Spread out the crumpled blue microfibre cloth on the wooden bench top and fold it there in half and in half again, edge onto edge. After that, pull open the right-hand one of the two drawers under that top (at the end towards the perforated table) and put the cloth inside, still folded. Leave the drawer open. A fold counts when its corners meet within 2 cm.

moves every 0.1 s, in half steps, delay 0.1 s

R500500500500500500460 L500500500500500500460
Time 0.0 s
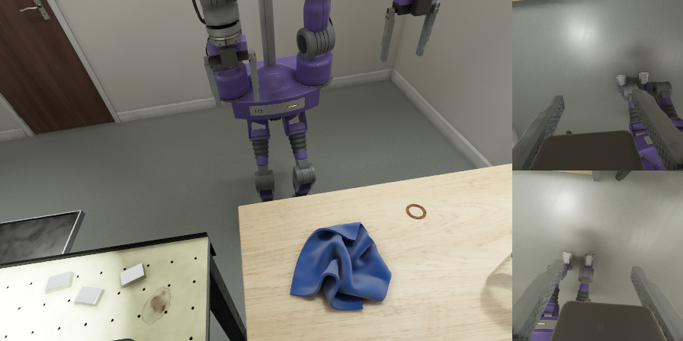C545 R477592401500600500401500489080e458530503 L581589430500600500401500489080e543527526

R504504488496498499460 L494504485497502500460
R511510468491496498460 L482510461492506501460
R521518443485494496460 L466518432486510502460
R530526420479492494467 L454524405483514502500
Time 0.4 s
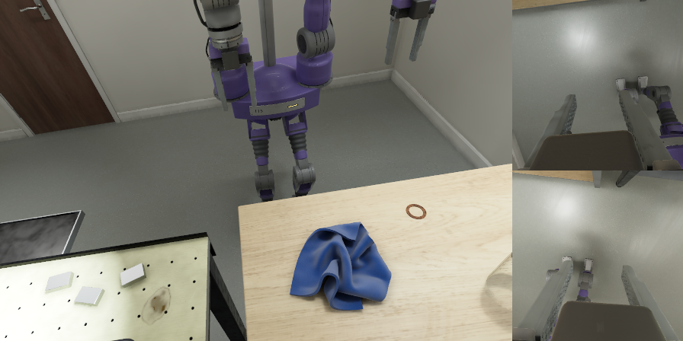C545 R480594395501600494401501487043e459531500 L577591422499600495400499493036e544528524

R535530408476490492500 L448528390479516504500
R535530404474488491500 L444528385476516505500
R535530404473488492500 L443528384476518505500
R537530402473488492500 L443528384476518505500
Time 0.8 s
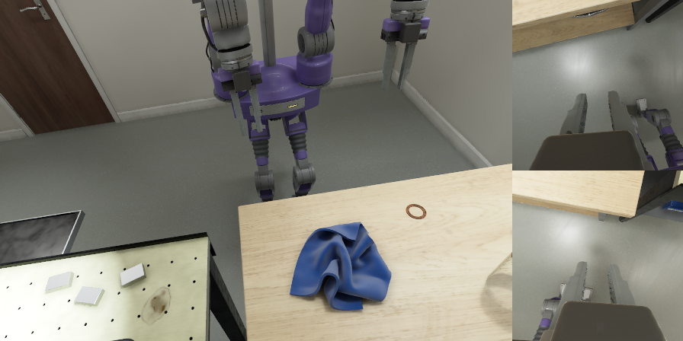C545 R487601375508597477402503478024e461535491 L566597399495598480400496506025e546530513

R538530403473488492500 L444528382476516505500
R538530403473490492500 L443528384476516505500
R537528405473490492500 L443528384475518503500
R535528404473488492500 L443528384475518503500
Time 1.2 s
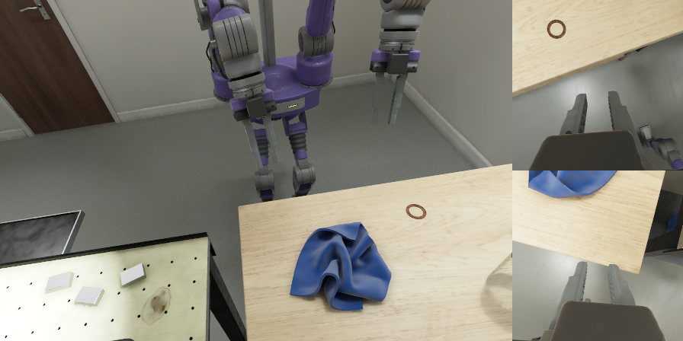C545 R495607354516590460405504470024e463541481 L554603374489593465402496519025e547535499

R535528404473488492500 L443526384476518505500
R535528404473490492500 L443526384476518505500
R537528405473490492500 L444528385476516505500
R536528407473488492500 L443528386475516503500
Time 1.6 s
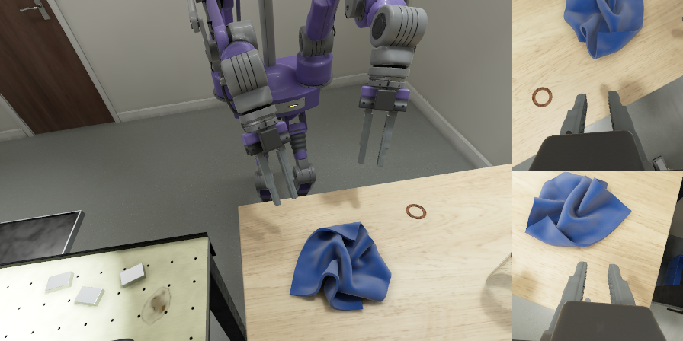C545 R503613334524580446408502462024e466550469 L542609349481586452405497532025e547545483

R535536411475490493500 L447536394479514501500
R533550420482492494500 L453550407483512502500
R527556438488496496500 L467554427
R519548459 L481548453496502502500
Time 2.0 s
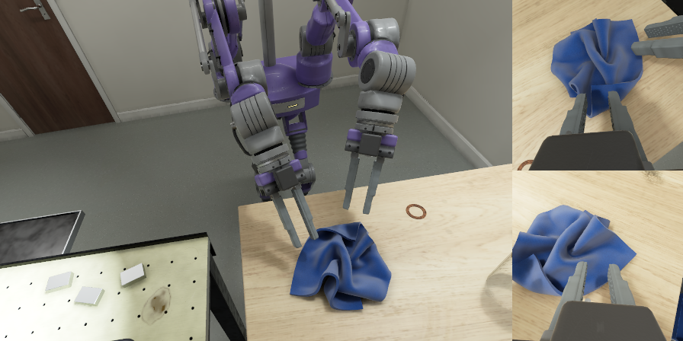C545 R510623317531571437410500456024e469563458 L532618330476580444408500540025e545560468

R510530480 L489532479497502500500
R504512495
R500502500 L500502500
hold
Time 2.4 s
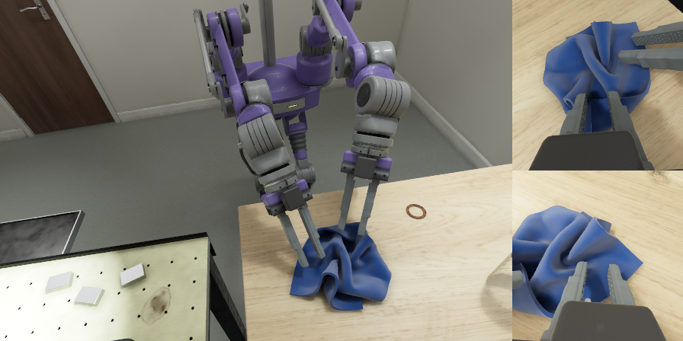C545 R511627315531571436410500456024e470567455 L530622327475579444409500541025e544563466

hold
hold
R497510500
R496520499502500501500
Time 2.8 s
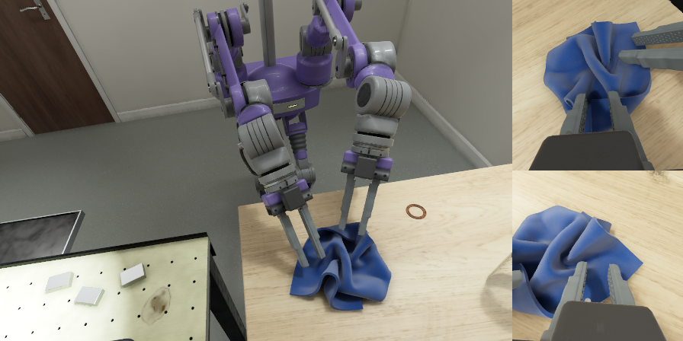C545 R511628315531571436410500456024e470568455 L531623327475579444409500541025e544563466

R497524498
R497522498502500501500
hold
hold
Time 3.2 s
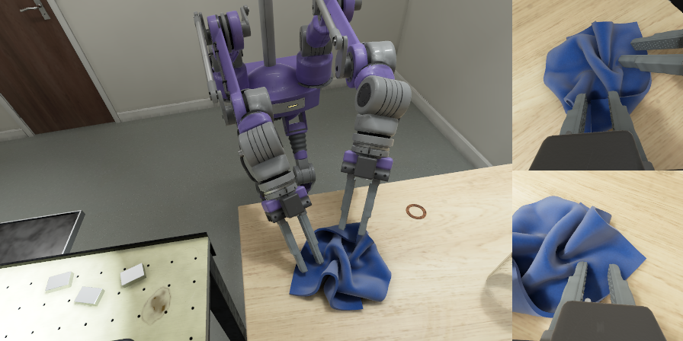C545 R511631314530571437410500456024e470569454 L531622327475579444409500541025e544563466

hold
R500504500
hold
hold
R500506500
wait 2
R496506512504516501500
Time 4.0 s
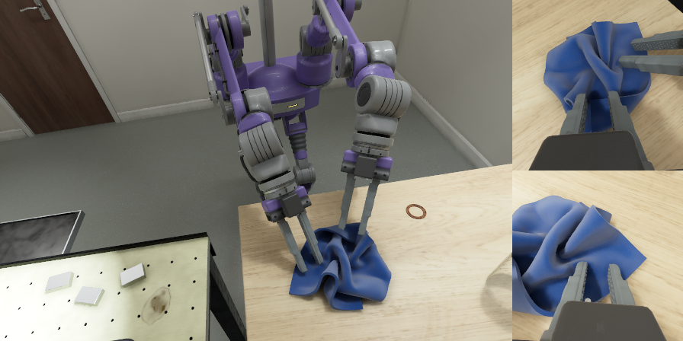C545 R511631314530571437410500456024e470569454 L531622327475579444409500541025e544563466

R492506527506534502500
R491504536506542502500
R491502536504542501500
R491490528504534501500
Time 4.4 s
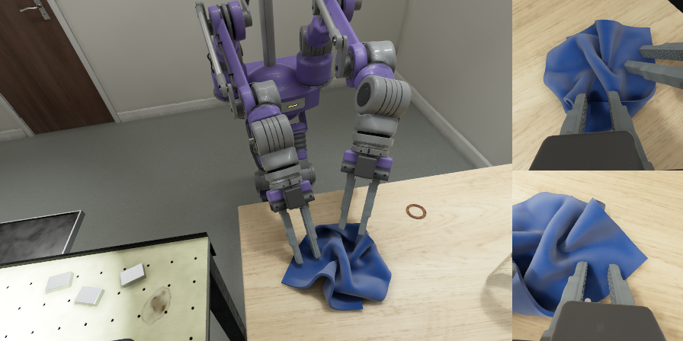C545 R509631320515573433402500478024e472562460 L531622327475579444409500541025e544564466

R492476517504520501500
R487472500503494500500
R478476486500472500500
R471484478500460500500
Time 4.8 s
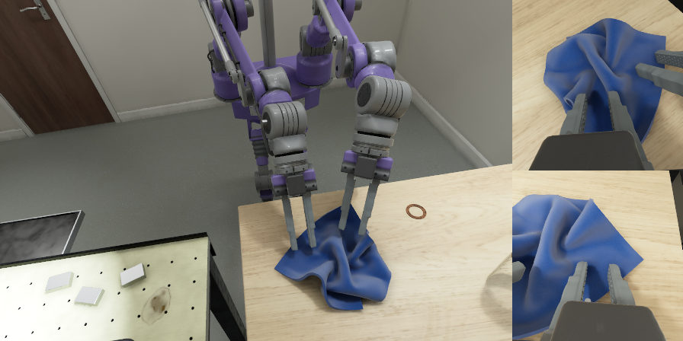C545 R507627322511574434401500484024e471559461 L531622327475579444409500541025e544563466

R473490477498456499500
R476492479497458500500
R479494481497464500500
R487496490498478499500
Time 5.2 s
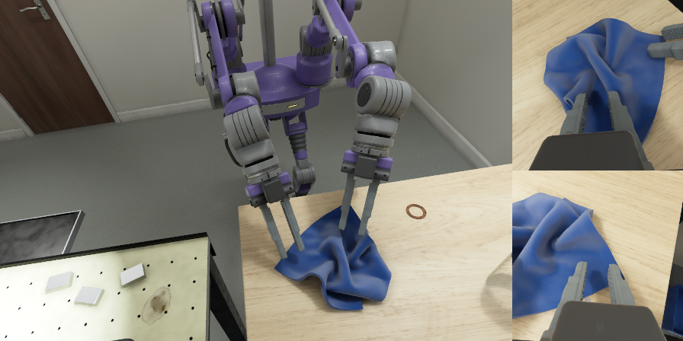C545 R501625317530574439411500455024e465564456 L531623327475579444409500541025e544563466

L500500500
hold
hold
hold
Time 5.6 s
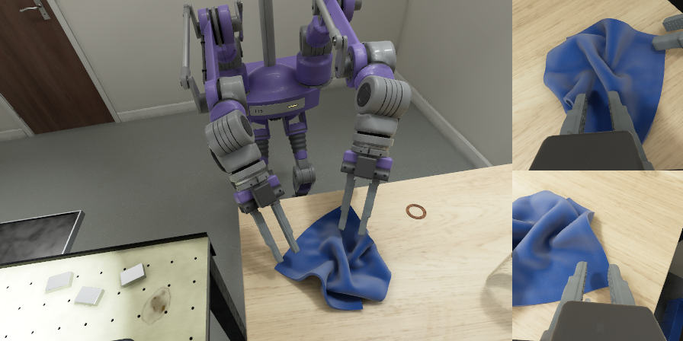C545 R500624317535573441414500450024e464565456 L531622327475579444409500541025e544563466

L500502520510486497500
R500500500 L501504541521470496500
L499506554526462495500
L499506557528462493500
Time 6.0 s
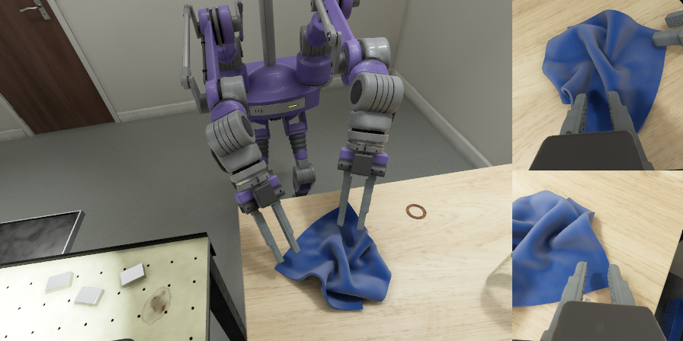C545 R500624317534573441414500450024e464565456 L531623332484584449404499528025e542559468

L500506553526466492500
L502504544522470494500
L501502526512482497500
L500500510
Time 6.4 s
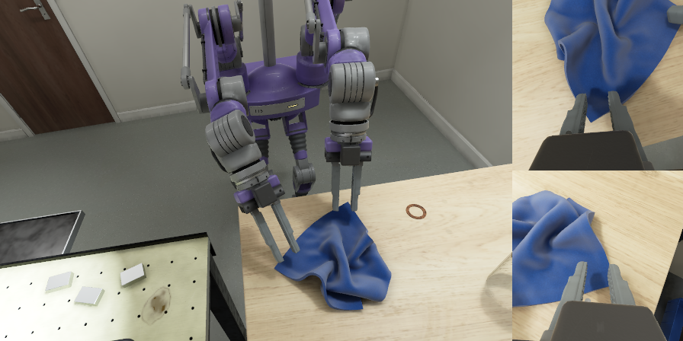C545 R500624317534573441414500450024e464565456 L531624343498592462400500504025e539558470

hold
hold
R501508498498500499500 L499512492500488500500
R502516497497498498500 L498522486500476500500
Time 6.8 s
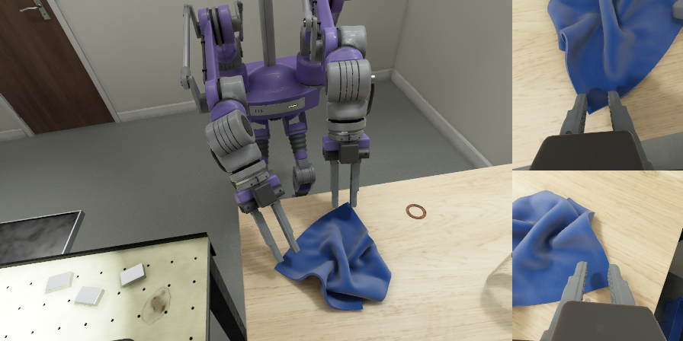C545 R500625317535573441414500450024e464565456 L531625343500592462400500500025e539558470

R502524494496498499500 L496530485498472499500
R502526494496498499500 L501530488497474500500
R502524497 L503528500497484500500
R500522500 L504524511500494500500
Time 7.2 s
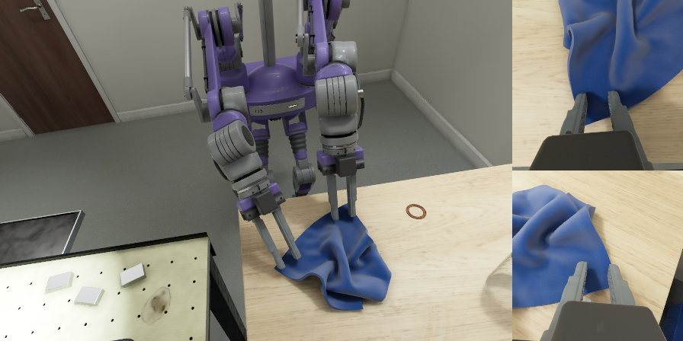C545 R501630316536571439414500448024e464566455 L531631340507592461401500483025e537561468

R500514500 L502514511
L501506506500500500497
L500506500500500500496
L501506498502500501509
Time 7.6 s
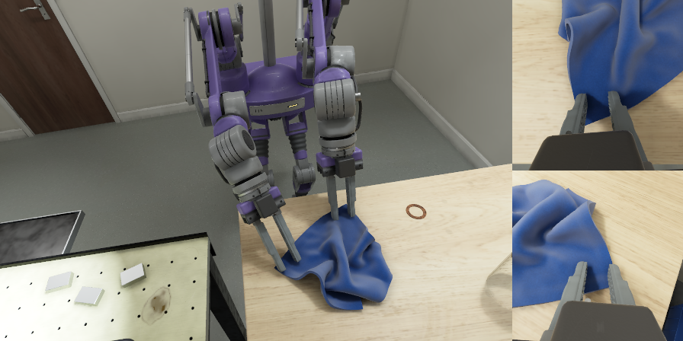C545 R501631316536570439414500449024e464566455 L531632342507592461402500482021e537559469

hold
hold
L501506498501500498500
R500504500501500498490 L500506497501500498490
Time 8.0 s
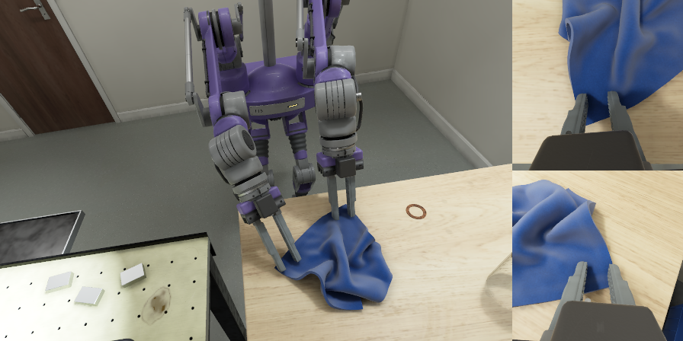C545 R501631316536570439414500449024e464567455 L531632342507592461402500482024e538560469

R502504501501500498490 L498506496500500500490
R503504502502500501490 L498506496500500500490
R504504501502500501490 L498506496500500500493
R504504501502500501493 L496506495502502501493
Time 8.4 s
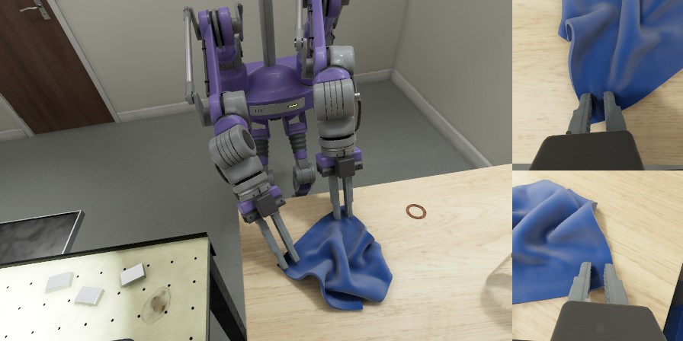C545 R501631316536570439414500449014e464566455 L531632342507592461402500482013e537560468

R504504501502498501493 L496506495502502501494
L498506496
R503504500500500500500 L496506495
R503502502 L496502495
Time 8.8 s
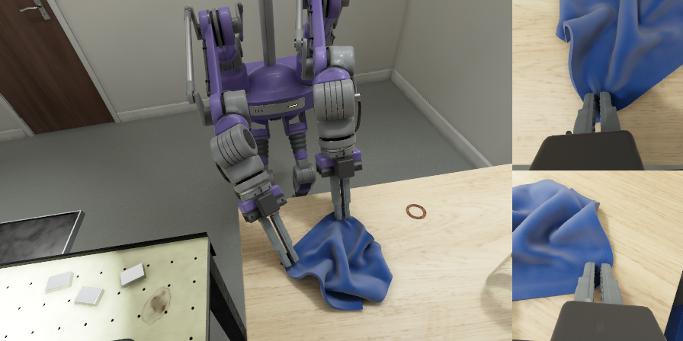C545 R501631317537570439414500448006e464566455 L530632342507592461402500482005e537561468

R503480510500508500500 L501480498496502499500
R500454520503514500495 L509454502491504498500
R501418536503524500500 L516418509484506498500
R499394547500532500500 L519392512481510498500
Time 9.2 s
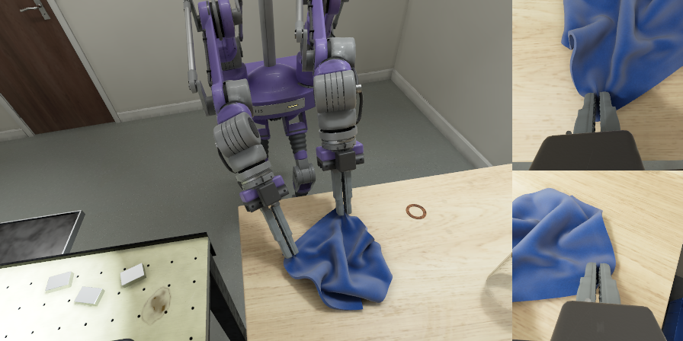C545 R501622320530571437410500457003e465558461 L532623342507589456401500485005e538555473

R500380553499534502500 L520380513478510499500
R497380553500536500500 L523378513477510497500
R497380553500536500500 L520378513477510497500
R498380549497536500500 L521378509476510499500
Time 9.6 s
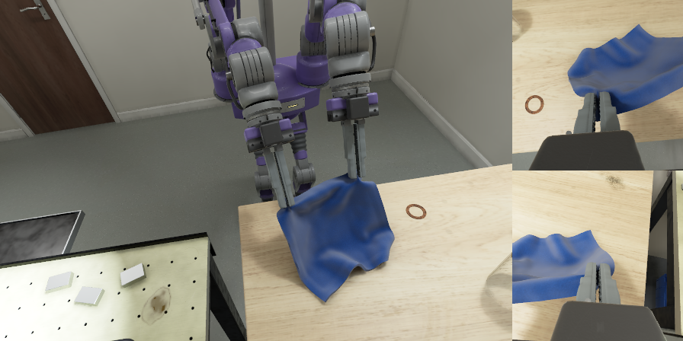C545 R501597332513571431402500481003e466544476 L536597345504581442400500492005e541544485

R502382524488538499500 L525380484466510499500
R507394488478536499500 L527392448457510497500
R510438427464526501500 L525436401450506497500
R513488380456514502500 L522488366448504499500
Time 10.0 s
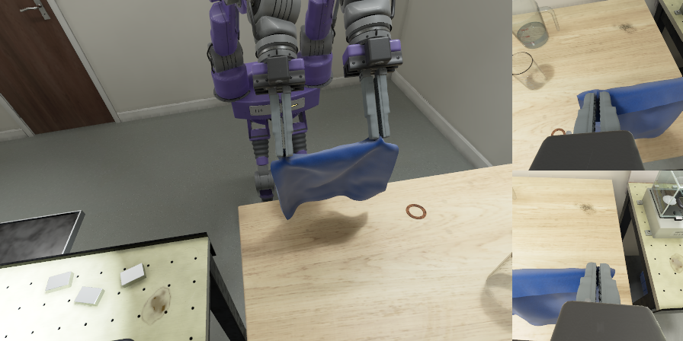C545 R502575330496560420400500505003e470544477 L541575335501561421400500499005e543542487

R513532367460504503500 L518530363458502499500
R511560390476500502500 L515558391474500501500
R502590454506500499500 L505590456504500501500
R494614515530502497500 L500614517530500500500
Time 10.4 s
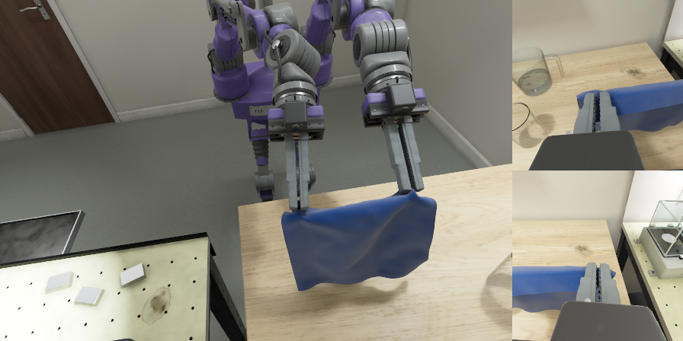C545 R505586309494548412400500506003e475559463 L544587314500548412400500500005e544554473

R490616556540500497500 L493614555538498499500
R491604568540500497500 L492604567537498501500
R490590573532500497500 L493588572530500500500
R490578576526500499500 L494576578526500499500
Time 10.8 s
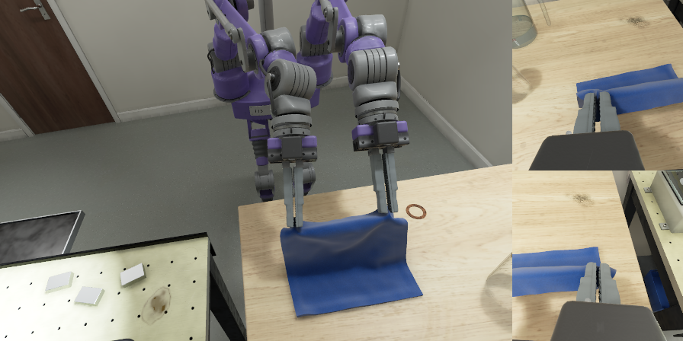C545 R503608322495568427400500507003e473554466 L543609327500568426400500500005e543551476

R491570581521500499500 L491566581523500500500
R491568581521500499500 L491564581520500500500
R490568580521500499500 L491564581520500500500
R492564577520500500500 L492562577520500500500
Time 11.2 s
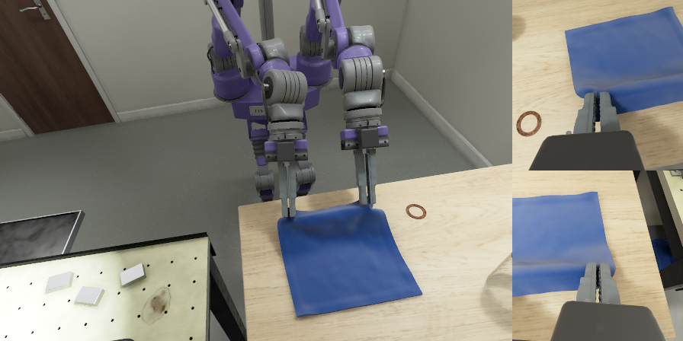C545 R501622339496577437400500506003e470547473 L541622344500578437400500500005e543545483

R493552565516500499500 L494552564516500499500
R494540548513500500500 L495538546513500500500
R496524525 L498522526
hold
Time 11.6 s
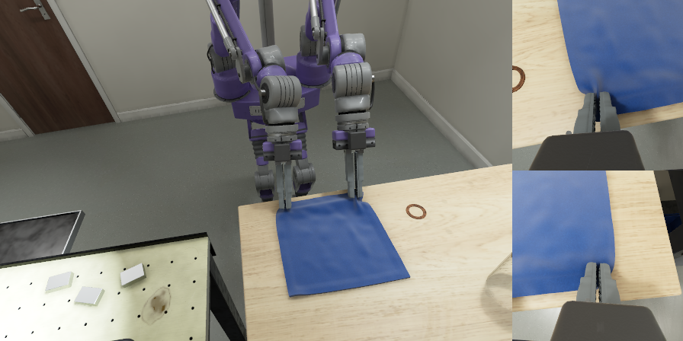C545 R500631350497583444400500506003e469544477 L539631354500583444400500500005e543543486

hold
hold
R499498502500502500521 L500496500500500500519
R500496500
R500494500 L500494500
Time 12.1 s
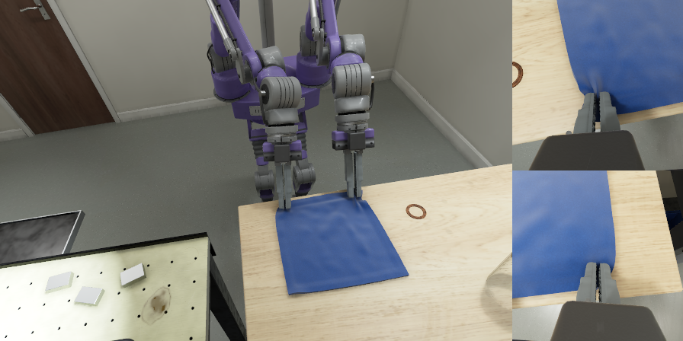C545 R500631350496583444400500507016e470544477 L539630354500583444400500500009e543543486

R500492500500498500500 L500492500
R495484504496488499500 L504484505496494499500
R491476508492478501500 L504476511491486498500
R490472513490476500500 L505472514490484500500
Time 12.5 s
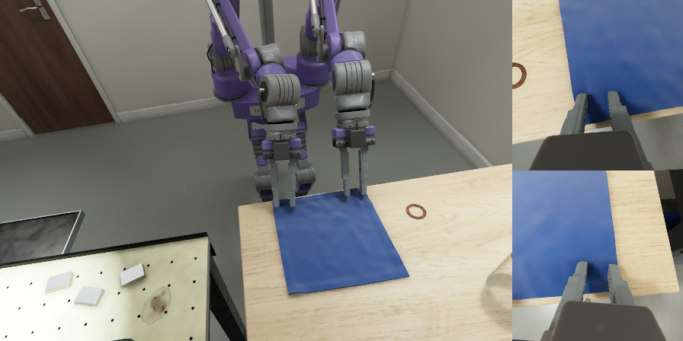C545 R499628350499582442400500501024e468542480 L540628355502582442400500497024e542541489

R492474511491480498500 L504474511493488500500
R494486505496488499500 L504486505496494499500
L502496501
hold
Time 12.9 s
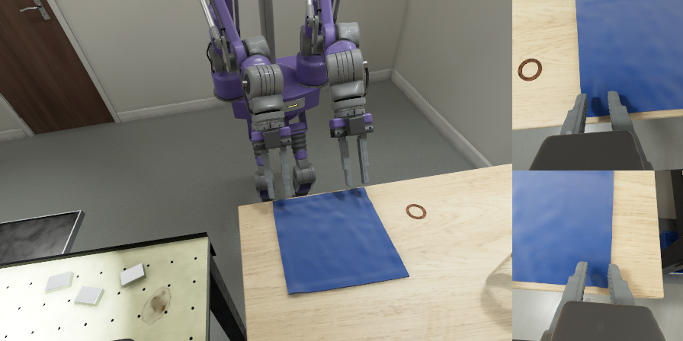C545 R498624352507579439401500489024e465539483 L541624357507579439401500489024e542539492

hold
R502510501490500500500 L500512503488498499500
R502522504478500499500 L502522504478498499500
R502526507472500497500 L502526507474500498500
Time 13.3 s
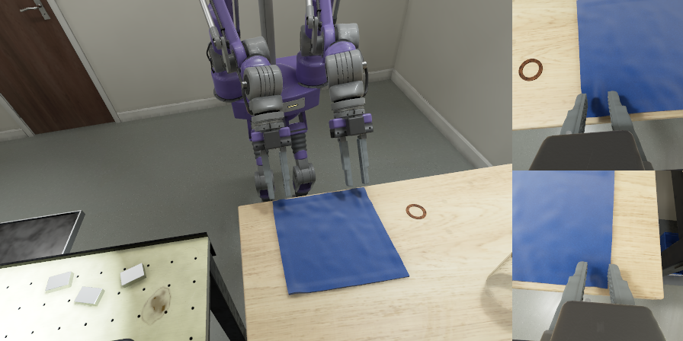C545 R498625352507576435401500489024e465539484 L541626357508575435401500489024e542538493

R501526506472500497500 L504526505472500497500
R502524504475498496500 L504526505475500496500
R502522504480498497500 L502522504480500497500
R500514503487500500500 L500512503488500499500
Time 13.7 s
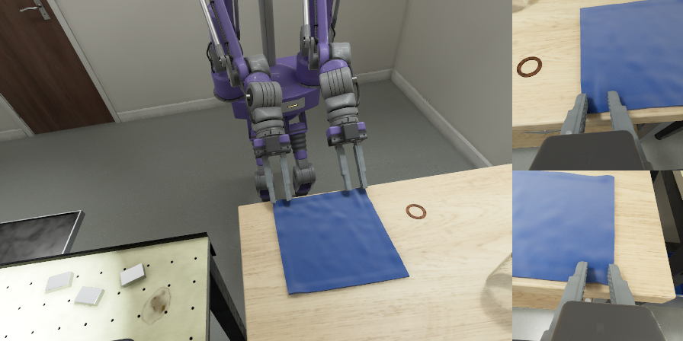C545 R499631353510562422401500488024e466539484 L542631358509562422401500489024e542538493

hold
hold
hold
R501504498503500500490 L498504499502500501490
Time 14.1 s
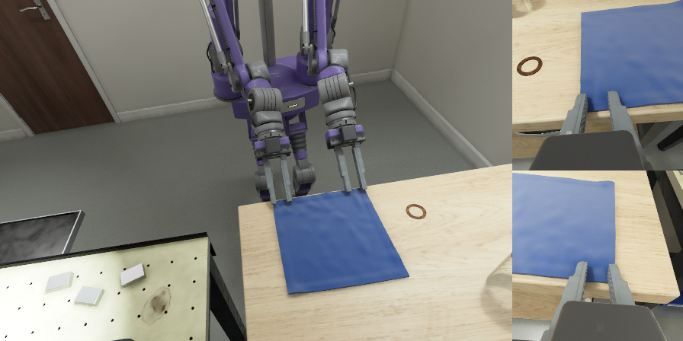C545 R499631354509558419401500488024e466539484 L542631359509558419401500489024e542539493

R503506500503500500490 L498504499502500501490
R506506499503500500490 L496504499503500500490
R504504498503500500490 L496504499503500500493
R501506498503500500493 L497504498503498500493
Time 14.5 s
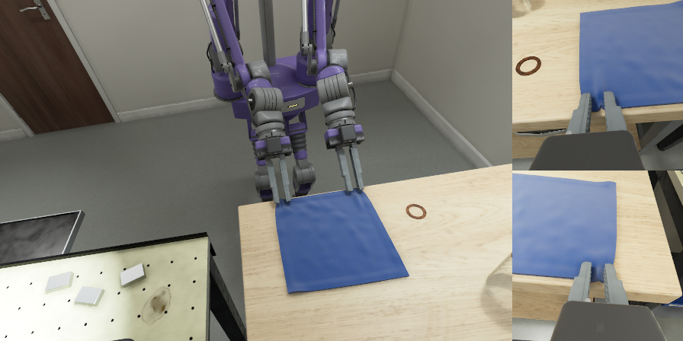C545 R499631354510558419401500488014e466539484 L541631359509558419401500489014e542539493

R503506500502500501493 L497504498502498501493
R504504498502500501493 L497504498502500501495
R503502500 L497502500
R501486508507500500500 L497486510506500499500
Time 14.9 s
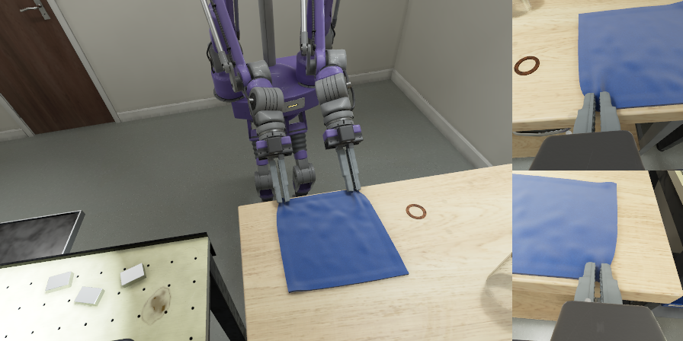C545 R500631354510558419401500488006e466539484 L540631359509558419401500488005e542539493

R498466526510500500500 L496466525510500500500
R494454554514500501495 L493452552513500502500
R493452572516500502500 L493450572516500502490
R494450558520500503500 L494452558522500501500
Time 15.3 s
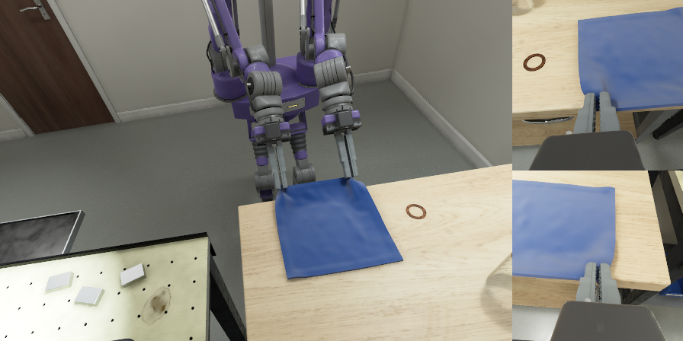C545 R499623364509565425401500488003e463533495 L539623368509565425401500488004e542533505

R497450528526500502500 L497452528526500502500
R500454480532502504500 L502454481530500503500
R504458445534500505500 L507458445533500503500
R508468426535500504500 L510468427535500504500
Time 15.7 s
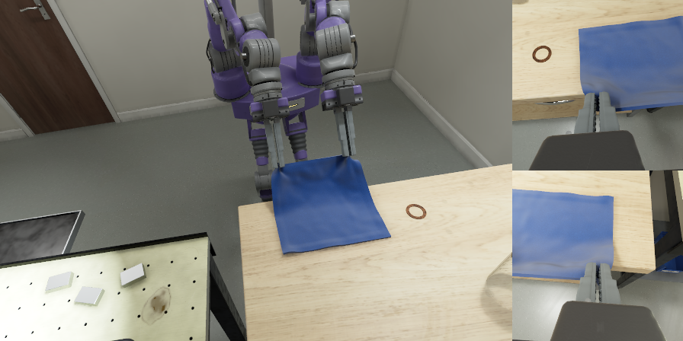C545 R499612362507580441401500488003e463534494 L539612367507580441401500488004e542533503

R508478426532500504500 L510478427532500504500
R506488439526500502500 L508486440528500503500
R504492458519500502500 L504492458520500503500
R501496478 L501496478
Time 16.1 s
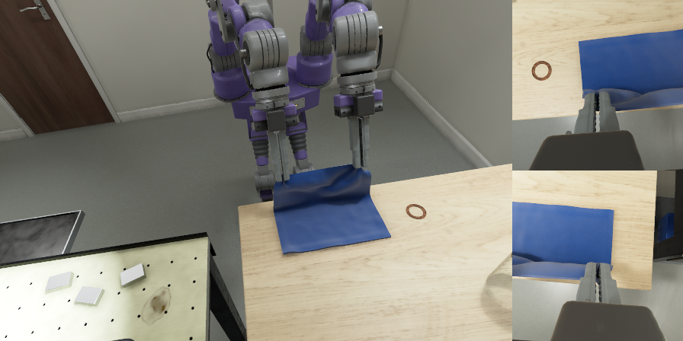C545 R501609349505591459401500488003e468545475 L541609354505591459401500489004e542544484

R499498494502500501500
hold
hold
R501502498 L501502498
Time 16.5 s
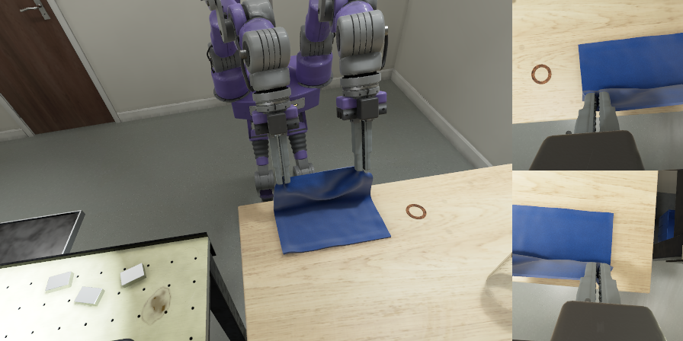C545 R500609349505591459401500488003e468546474 L541609354504591459401500489004e542545483

hold
hold
hold
R502514487497500500500 L503514490498498499500
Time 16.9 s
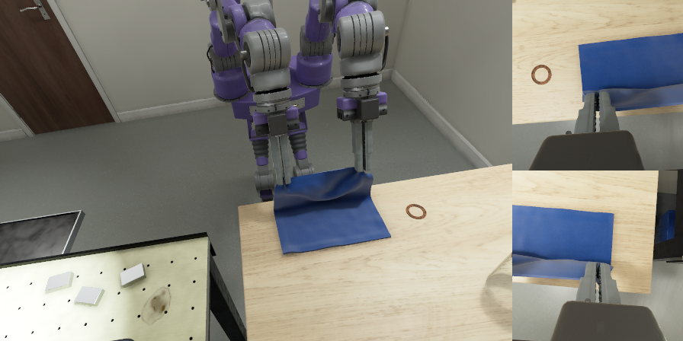C545 R501609349505591459401500488003e468546474 L541609353504591459401500489004e542545483

R509530469493498500500 L508530476494496498500
R513546452488496499500 L512546461488496499500
R515554444486494499500 L514554455484496498500
R514556442488496499500 L514556455487496498500
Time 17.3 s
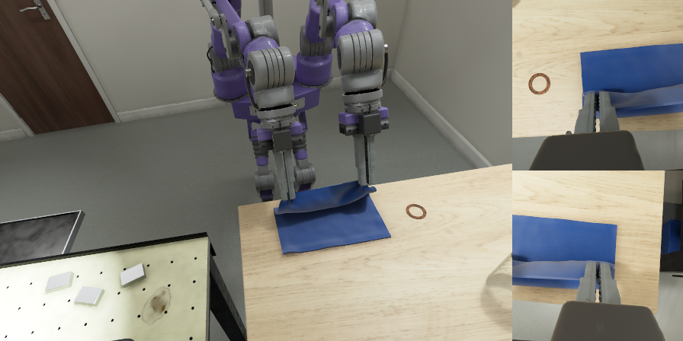C545 R503618340507588453401500486003e470551469 L543618346507588453401500486004e542548479

R510552447491498498500 L513552457491496498500
R507544458 L508544463
R505532471 L505532474
R502516487 L502516487
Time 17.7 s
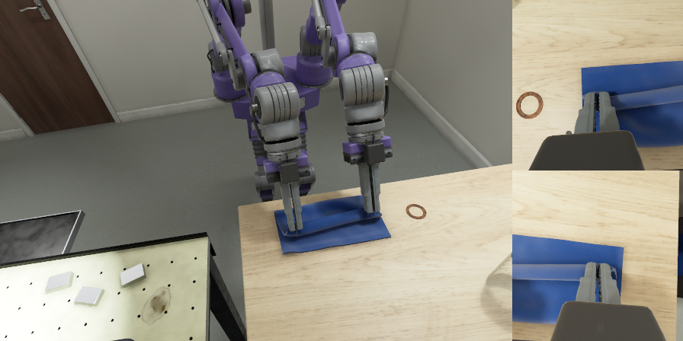C545 R505627331508586450401500485003e472559462 L545627339508586450401500484004e542554473

R500504497
hold
hold
R500498500500500500521 L501498498500500500520
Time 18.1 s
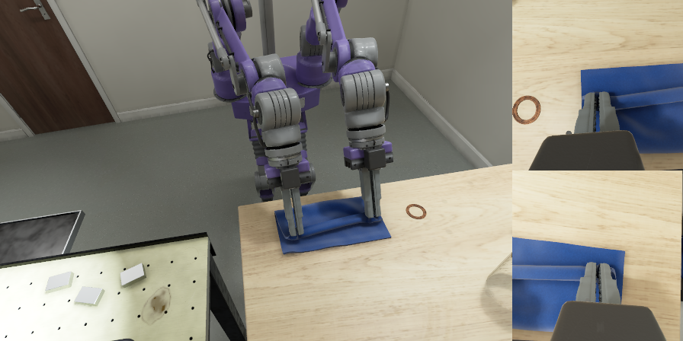C545 R505628330508586449401500485003e472560461 L545628338508586449401500484004e542555472

R500496500 L501496498
R500494500 L500494500
R500490500497500500500 L500490500
R501472496493500500500 L500472497493500500500
